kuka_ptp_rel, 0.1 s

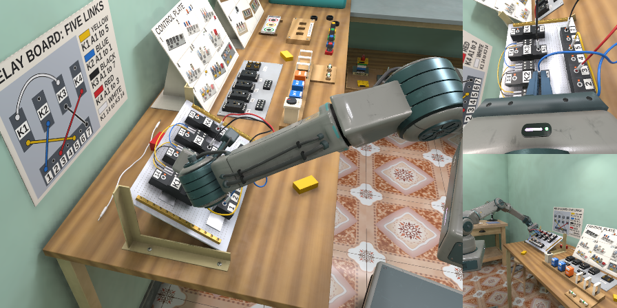R joints -54 66 -29 63 -33 65 147, 671 276 124, 47 -68 -56, -86 -21 -47, 5. Torso joints 529. Base. Camera 298 831 708, 36 -68 -64, -88 -47 -1

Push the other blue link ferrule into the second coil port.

PTP_REL {A1 -0.54, A2 -1.08, A3 -0.22, A4 1.34, A5 -0.13, A6 -0.17, A7 0.10}
GRIP(0.0)
